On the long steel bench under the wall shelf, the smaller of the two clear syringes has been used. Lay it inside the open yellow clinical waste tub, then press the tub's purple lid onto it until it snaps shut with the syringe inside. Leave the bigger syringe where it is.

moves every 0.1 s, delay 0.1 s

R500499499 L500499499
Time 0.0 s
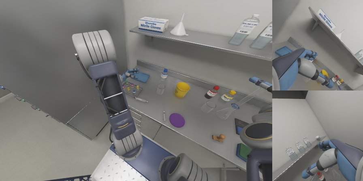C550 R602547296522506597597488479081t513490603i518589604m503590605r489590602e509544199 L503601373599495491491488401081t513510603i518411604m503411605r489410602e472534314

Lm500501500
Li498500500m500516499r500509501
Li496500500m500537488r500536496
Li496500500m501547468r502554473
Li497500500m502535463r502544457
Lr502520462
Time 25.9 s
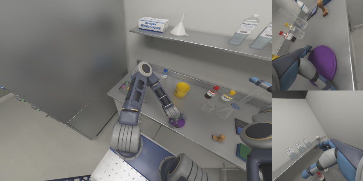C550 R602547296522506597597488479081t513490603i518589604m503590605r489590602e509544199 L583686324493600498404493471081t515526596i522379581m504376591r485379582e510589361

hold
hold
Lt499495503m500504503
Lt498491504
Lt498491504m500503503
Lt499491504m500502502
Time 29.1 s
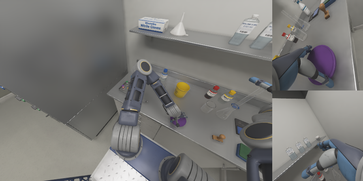C550 R602547296522506597597488479081t513490603i518589604m503590605r489590602e509544199 L584679324494600498405494471081t514510603i522379581m503377592r485379582e508581358

L506455515500498500500e488452479
L506450518500498500500e486451475
L507451521500498500500e487453472
L510457528500498500500e491463475
L513466536500497500500e494479484
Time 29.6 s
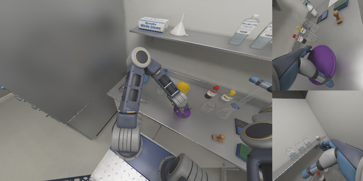C550 R602547296522506597597488479081t513490603i518589604m503590605r489590602e509544199 L588655334493600498406493467081t514510603i522379581m503377592r485379582e502557345

L515478543500497500500t503495501m500503502e498497497
L517487547500497500500t505495501m500504503e501511509
L518491549500497500500t503495501e502519515
L517492549501497500500t499497501m501504503e504524517
L517493549501497500500m500502501
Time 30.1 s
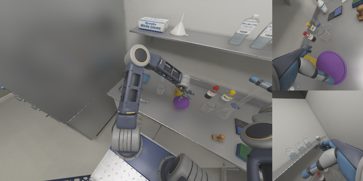C550 R602547296522506597597488479081t513490603i518589604m503590605r489590602e509544199 L597646359493600497408493462081t518506604i522379581m503381594r485379582e502563349

L495501486500501500500m500501500
hold
hold
hold
Lm500500501
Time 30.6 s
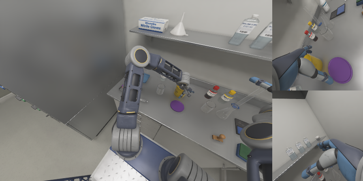C550 R602547296522506597597488479081t513490603i518589604m503590605r489590602e509544199 L596646359493600497408493462081t515505605i522379581m503382595r485379582e502561348

Lt500507498m500498499
Lm500497498
Lt500508497m500497497
Lt500507497m500497498
Lt500507497
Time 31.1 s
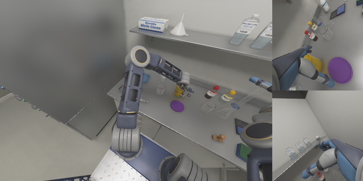C550 R602547296522506597597488479081t513490603i518589604m503590605r489590602e509544199 L596646359493600497408493462081t515513602i522379581m503379593r485379582e502561348

Lt500507497
Lt500507497m500499499
Lt500506497
Lt501504498
hold
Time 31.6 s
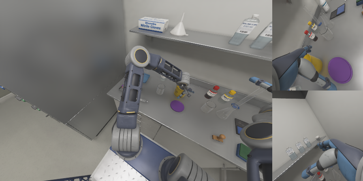C550 R602547296522506597597488479081t513490603i518589604m503590605r489590602e509544199 L596646359493600497408493462081t516523598i522379581m503377591r485379582e502561348

Lt501502499
Lt500502499
hold
L499501499t498502499
L498510498
L498521497
L497532496
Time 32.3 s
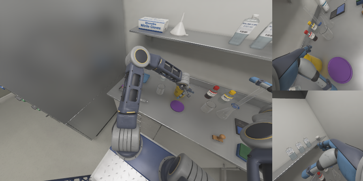C550 R602547296522506597597488479081t513490603i518589604m503590605r489590602e509544199 L596649358493600497408492462081t515524598i522379581m503377591r485379582e504562349

L496539496500500499500
L495542495e508524514
L496540495e504530517
L496533496
L497525497
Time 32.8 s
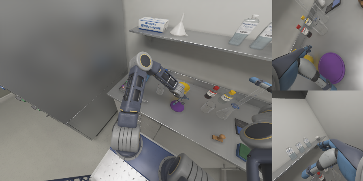C550 R602547296522506597597488479081t513490603i518589604m503590605r489590602e509544199 L594671356494600497408493462081t515523598i522379581m503377591r485379582e507575356

L498517498
L499511498
L499506499
L499504499
L499502499
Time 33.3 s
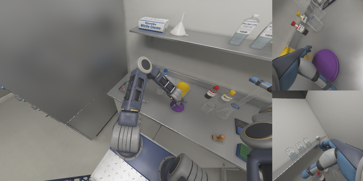C550 R602547296522506597597488479081t513490603i518589604m503590605r489590602e509544199 L594678356494600497408493462081t515524597i522379581m503377591r485379582e508580358

hold
hold
L500504500
L500510501
L499512501e499515506
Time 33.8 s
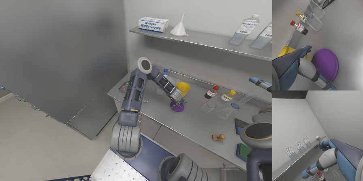C550 R602547296522506597597488479081t513490603i518589604m503590605r489590602e509544199 L594680356494600497408493462081t515524597i522379581m503377591r485379582e508582359

L499511500
L499509500
L500507499
L500505500
L500503499
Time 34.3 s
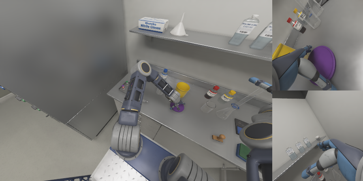C550 R602547296522506597597488479081t513490603i518589604m503590605r489590602e509544199 L594686357494600497408493462081t515524597i522379581m503377591r485379582e508587360

L499501499
hold
hold
hold
Lt498494503m500504503
Lt497492504
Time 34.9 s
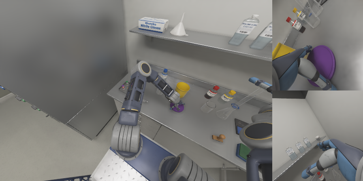C550 R602547296522506597597488479081t513490603i518589604m503590605r489590602e509544199 L594687357494600497408493462081t514523598i522379581m503377591r485379582e508588361

Lt498492504
Lt499491503m500502502
Lt500493503
Lt500491503m500503502
Lt500491503m500504503
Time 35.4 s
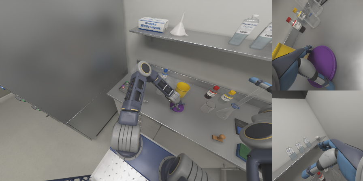C550 R602547296522506597597488479081t513490603i518589604m503590605r489590602e509544199 L594686357494600497408493462081t512515601i522379581m503379593r485379582e508588361

Lt501492503
Lt499492503
hold
Lt502493502m501504503
hold
L500500499501500499500
L500499499
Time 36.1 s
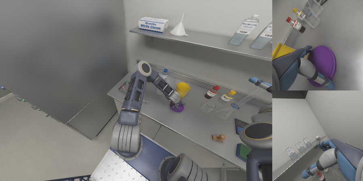C550 R602547296522506597597488479081t513490603i518589604m503590605r489590602e509544199 L594686357494600497408493462081t513514602i522379581m504379593r485379582e508588360

hold
L500497499
L500496499
L500494499
L499493499t505495502m499503502
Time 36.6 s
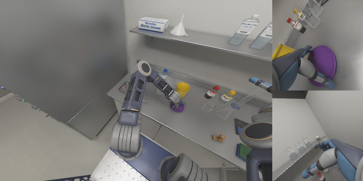C550 R602547296522506597597488479081t513490603i518589604m503590605r489590602e509544199 L594685357494600498408494462081t514512602i522379581m504380593r485379582e508587360

L499492499m499503502
L500492499t505497501m499502502
L500492499t505499500m500500501
L499494499t503500500m500499500
L499500499
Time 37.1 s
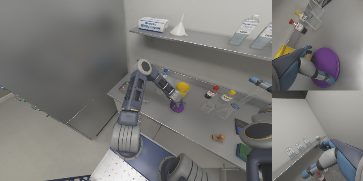C550 R602547296522506597597488479081t513490603i518589604m503590605r489590602e509544199 L594682357494600498408494462081t520508604i522379581m503382596r485379582e508584359

L500502499m500499499
hold
hold
hold
L498496499
L497494498
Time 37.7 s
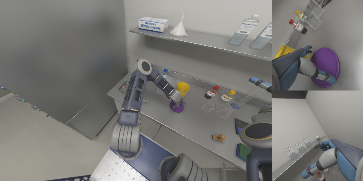C550 R602547296522506597597488479081t513490603i518589604m503590605r489590602e509544199 L594682357494600498408494462081t522508604i522379581m503381595r485379582e508584359

L497495498500500501500
hold
hold
hold
Lt491510496m501496496
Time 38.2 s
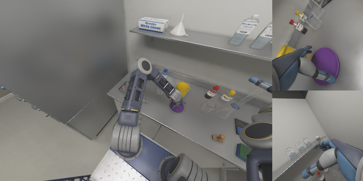C550 R602547296522506597597488479081t513490603i518589604m503590605r489590602e509544199 L593681356494600498408493462081t522508604i522379581m503381595r485379582e508582358

Lt492517493
Lt494517492
hold
Lm500499500
Lt500501499
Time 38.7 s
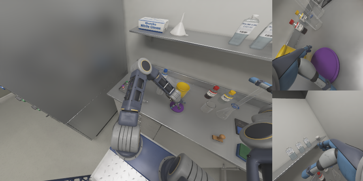C550 R602547296522506597597488479081t513490603i518589604m503590605r489590602e509544199 L593681356494600498408493462081t514526595i522379581m504376591r485379582e508582358

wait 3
Lt501502499
L500500500499500499500
L500504500
L499508499t501500500
L499509498t500499501
L500508499
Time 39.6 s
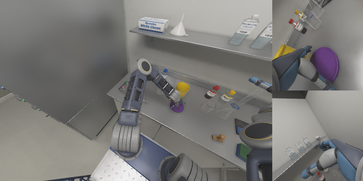C550 R602547296522506597597488479081t513490603i518589604m503590605r489590602e509544199 L593683356494600497408493462081t516528595i522379581m504376591r485379582e508584359

L500505500
L500503500t499500500
hold
hold
hold
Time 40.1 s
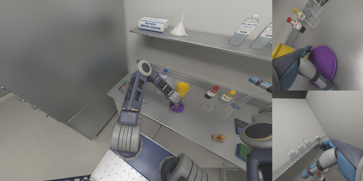C550 R602547296522506597597488479081t513490603i518589604m503590605r489590602e509544199 L593686356494600497408493462081t515526596i522379581m504376591r485379582e508587360

Lt499497502m500502502
L499499499t498491504
Lt497491504
Lt498491504
Lt502494503
Lt502495502
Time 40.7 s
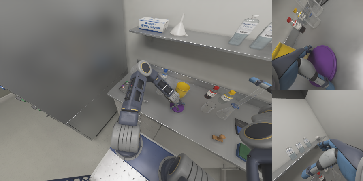C550 R602547296522506597597488479081t513490603i518589604m503590605r489590602e509544199 L593686356494600497408494462081t512515601i522379581m504378593r485379582e508587360

Lt502494502
Lt502493502m499500500
Lt501495502
Lt500496502m499500500
hold
